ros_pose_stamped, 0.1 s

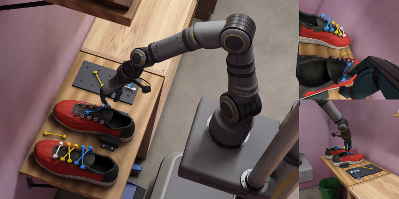R 458 42 114, -4 -3 -100, 82 57 -5, 9, tips 13 26 104, 12 58 106, 6 37 63. Base. Camera 217 901 1515, 7 -54 -84, -95 -30 11
pose: {position: {x: 0.4577, y: 0.0422, z: 0.1141}, orientation: {x: -0.463, y: -0.886, z: 0.024, w: 0.009}}
gripper: {position: 0.0093}
thumb: {thumb_x: 0.0127, thumb_y: 0.0255, thumb_z: 0.1044}
index: {index_x: 0.0120, index_y: 0.0580, index_z: 0.1060}
middle: {middle_x: 0.0055, middle_y: 0.0368, middle_z: 0.0627}
base: {forward: 0.0000, left: 0.0000, turn_left: 0.000}

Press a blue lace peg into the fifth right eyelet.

pose: {position: {x: 0.4523, y: 0.0427, z: 0.1057}, orientation: {x: -0.460, y: -0.887, z: 0.031, w: 0.017}}
gripper: {position: 0.0000}
thumb: {thumb_x: 0.0126, thumb_y: 0.0249, thumb_z: 0.1041}
index: {index_x: 0.0151, index_y: 0.0389, index_z: 0.1009}
base: {forward: 0.0000, left: 0.0002, turn_left: 0.000}
